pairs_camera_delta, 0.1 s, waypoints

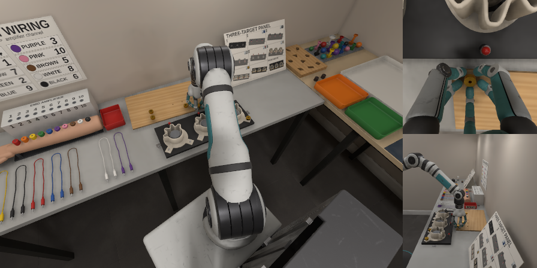R -20 -162 1099, 0 60 80, -88 -38 29, 33, tips 0 -24 147, 24 -8 147, 14 20 147, -15 20 146, -23 -7 147. Base. Head -37 54. Camera 816, 0 -59 -81

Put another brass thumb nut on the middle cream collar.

position x=+0 y=-1 z=-1 rotation rx=+0.3 ry=+0.2 rz=+0.7 grip=-14 thumb thumb_x=+0 thumb_y=+9 thumb_z=+0 index index_x=-9 index_y=+3 index_z=+0 middle middle_x=-5 middle_y=-7 middle_z=+0 ring ring_x=+5 ring_y=-7 ring_z=+0 little little_x=+9 little_y=+3 little_z=+0 | base forward=+0 left=+0 turn_left=+0.0 | head pan=+0.2 tilt=-0.1
